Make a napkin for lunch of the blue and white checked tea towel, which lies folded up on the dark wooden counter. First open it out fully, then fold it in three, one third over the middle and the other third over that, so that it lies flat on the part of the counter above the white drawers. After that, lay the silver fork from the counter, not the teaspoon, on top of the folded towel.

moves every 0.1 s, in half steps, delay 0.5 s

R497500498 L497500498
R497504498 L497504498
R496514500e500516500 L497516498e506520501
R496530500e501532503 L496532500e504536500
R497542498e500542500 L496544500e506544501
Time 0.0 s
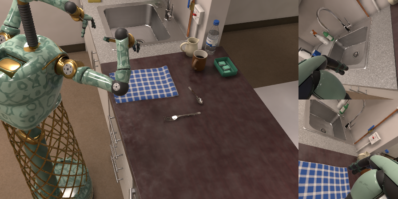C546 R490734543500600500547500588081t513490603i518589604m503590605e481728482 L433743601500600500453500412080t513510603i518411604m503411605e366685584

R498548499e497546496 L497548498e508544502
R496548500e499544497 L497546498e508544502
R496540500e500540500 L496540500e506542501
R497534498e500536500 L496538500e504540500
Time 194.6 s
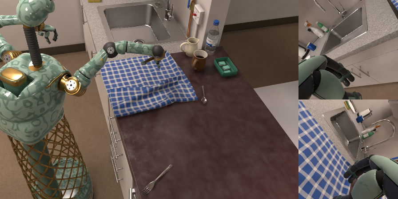C546 R525767569524597511486492599037t513515604i518564605m503564606e468723535 L379770613500600500438500421022t513478605i518443606m504443606e309736590

R479550447491490516500
R485558466495494509500
R490554481
R491546491
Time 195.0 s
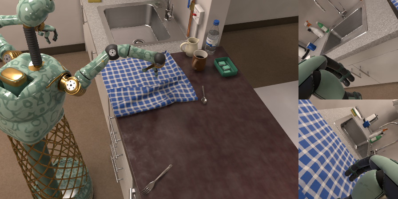C546 R520774555509599507477495597047t513509604i518570605m503569606e472725530 L379770613500600500438500421022t513478605i518443606m504443606e309736590

R493534496
R497524498
R497514498
hold
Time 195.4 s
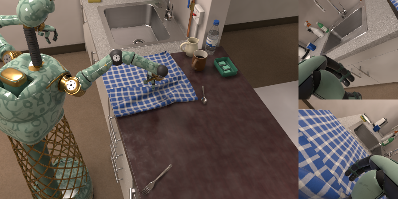C546 R517785545499600503471497596048t513509604i518570605m503569606e476729529 L379770613500600500438500421022t513478605i518443606m504443606e309736590

hold
hold
hold
hold
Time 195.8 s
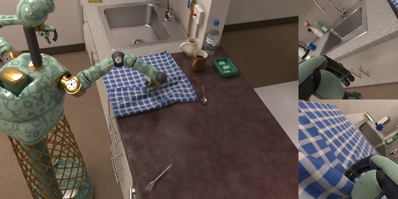C546 R516792544499600503471497596048t513509604i518570605m503569605e477731530 L379770613500600500438500421022t513478605i518443606m504443606e309736590

R500504500t502497500i500502500m500503499
Rm500504499
R499502502t502495501i500504501m500506500
R496502503t502494500i500504500
R496504503t502494500
R496504503t502493500i500504500m500503500
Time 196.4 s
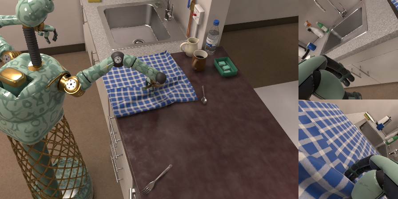C546 R516792545500600502471498596048t512509604i518570605m503569605e476731530 L379770613500600500438500421022t513478605i518443606m504443606e309736590

R496502503t502492500i500504500m500504500
R498502503t502492499i500504500m500506500
R498504503t501492499i500504500m500507500
R496502503t500492499i500504500m500508500
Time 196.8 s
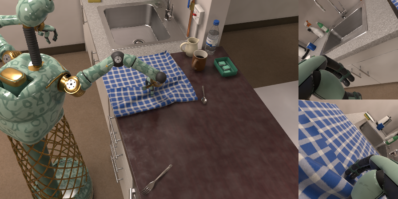C546 R516792546500600502471498596057t513505605i518574605m503575605e476731530 L379770613500600500438500421022t513478605i518443606m504443606e309736590

R496502503t500492499i500504500m500508500
R498502503t500494499i500504500m500508500
R498502503t500494498i500505500m500509500
R498504503i500505499
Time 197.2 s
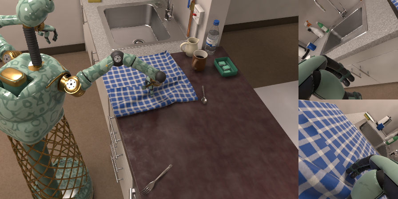C546 R515792547500600502471498596068t514498604i518578605m503579605e476731531 L379770613500600500438500421022t513478605i518443606m504443606e309736590

R497504505t500495498i500504499m500508499
R497502505
R497502505
Rt499500499
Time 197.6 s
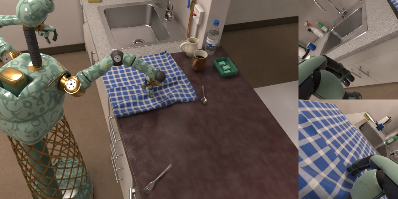C546 R515792548499600502471497596081t514490603i518584605m503586605e475731532 L379770613500600500438500421022t513478605i518443606m504443606e309736590

R497502501t499502500m500501500
Rt499503500m500500501
Rt500503500m500499500
Rt501503501m500498500
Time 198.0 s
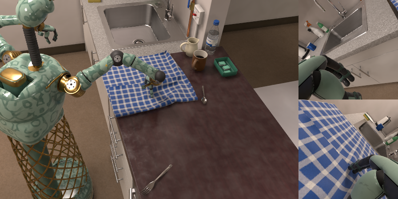C546 R515793549499600503471497596081t514485602i518589604m504594605e475731532 L379770613500600500438500421022t513478605i518443606m504443606e309736590

Rt502504501m500497500
Rt502505502
Rt502506502m500497501
Rt501507502m500496501
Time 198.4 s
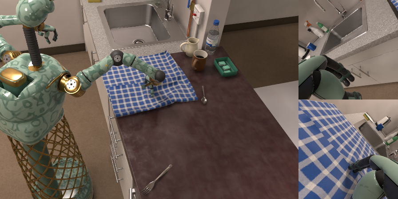C546 R515793549499600503471497596081t513487601i518590604m504594605e475731532 L379770613500600500438500421022t513478605i518443606m504443606e309736590

Rt501508502i499500500
Rt500508502m500496501
Rt500506501m500496501
hold
Rt500503500i501500500
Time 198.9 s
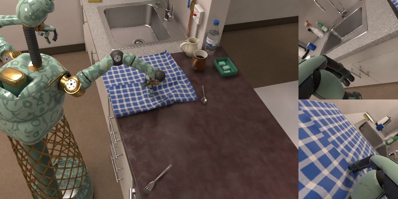C546 R515793549499600503471497596081t514490602i518589604m504592605e475731532 L379770613500600500438500421022t513478605i518443606m504443606e309736590

Rt500502500m500497501
Rt500501500
Rm500497501
hold
Rm500497501
hold
R499504497
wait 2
Rm500497500
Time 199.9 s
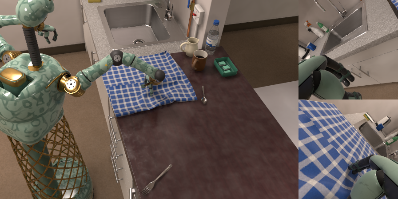C546 R515792549500600503471497596081t514493603i518589604m503589605e475731532 L379770613500600500438500421022t513478605i518443606m504443606e309736590

hold
Rt499501500
hold
hold
hold
hold
hold
Rm500498501
hold
hold
hold
hold
hold
hold
Rm501498501
hold
Rm501499500
hold
hold
hold
hold
hold
Rm500499501
hold
hold
hold
hold
hold
Rm500499500
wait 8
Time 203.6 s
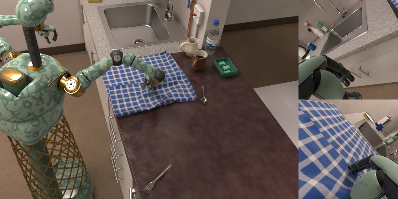C546 R515792549500600503471497596081t514494603i518589604m503590605e475731532 L379770613500600500438500421022t513478605i518443606m504443606e309736590

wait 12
R500504496
R500502491
R503504486
R504504484
R505504482
R505504482
R502504488
hold
Rm501497501
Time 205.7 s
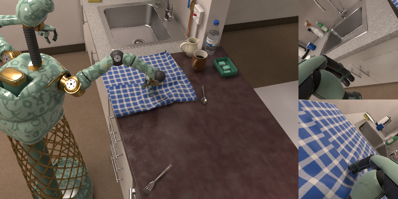C546 R515792548500600503471497596081t513495603i518589604m503590605e476731531 L379770613500600500438500421022t513478605i518443606m504443606e309736590

R500504496t501500500
hold
hold
Rm500497500
